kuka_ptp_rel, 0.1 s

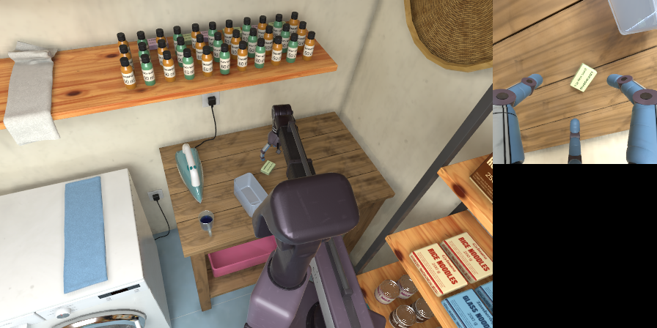R joints -35 175 154 0 -90 -49, 684 436 123, 1 -1 -100, 10 99 -1, 104, tips 0 -63 147, 54 31 146, -48 28 147. Torso joints 729. Camera -288 156 1250, 59 25 -77, 44 -90 4

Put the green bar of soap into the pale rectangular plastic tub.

GRIP(104.1)
SET_torso({t1 -9.9})
